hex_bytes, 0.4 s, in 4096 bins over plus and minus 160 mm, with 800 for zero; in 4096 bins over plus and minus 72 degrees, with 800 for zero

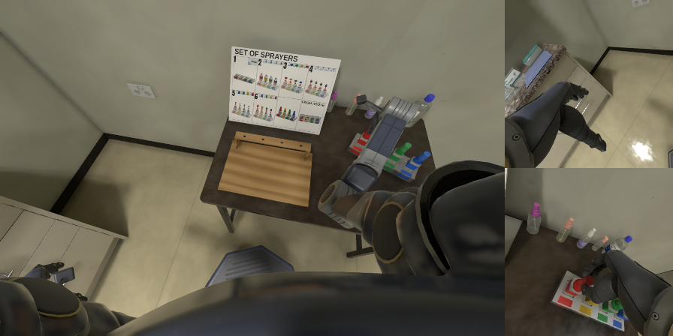R 458 620 503, 2 100 3, 61 -3 79, 13, tips 15 33 124, 24 60 125, 6 62 125, -10 43 56, -22 42 51. L -452 579 -12, 0 100 0, 79 0 -61, 96, tips 15 12 123, 21 -106 124, 4 -106 125, -13 -107 122, -28 -104 102. Base. Camera 743, 0 88 47, 100 0 0

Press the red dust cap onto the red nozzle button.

80282B7CA7EA801800FFF80C8347E47F77DE7F18007E17EE8008008008008008007FD7FE802800800800000800800800800800800800800800800800800800800800800800800
